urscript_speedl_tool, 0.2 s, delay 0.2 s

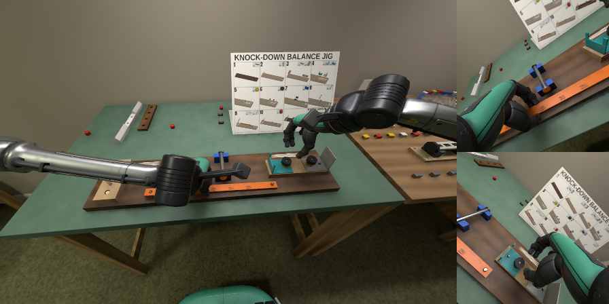R 189 317 325, -1 100 0, -28 -1 96, 30, tips 15 24 124, 24 70 125, 7 69 125, -10 40 66, -21 39 59. L -56 395 248, 9 100 1, 12 0 -99, 18, tips 15 -30 124, 24 -62 125, 6 -63 125, -10 -43 56, -22 -42 51. Base. Head -5 38. Camera 438, 1 72 70, 100 -1 0

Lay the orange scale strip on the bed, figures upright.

speedl(in_tool([0.000, 0.000, 0.000, 0.00, 0.00, 0.00]), a=5) # right
rq_move(174) # right
set_thumb([0.000, 0.000, 0.000]) # right
set_index([0.000, 0.000, 0.000]) # right
set_middle([0.000, 0.000, 0.000]) # right
set_ring([0.000, 0.000, 0.000]) # right
set_little([0.000, 0.000, 0.000]) # right
speedl(in_tool([0.001, 0.004, 0.013, 0.00, 0.00, 0.00]), a=5) # left
rq_move(248) # left
set_thumb([0.000, 0.006, 0.001]) # left
set_index([0.000, 0.000, 0.000]) # left
set_middle([0.000, 0.000, 0.000]) # left
set_ring([0.000, 0.000, 0.000]) # left
set_little([0.000, 0.000, 0.000]) # left
set_base([0.000, 0.000, 0.00])
set_head([0.00, 0.00])
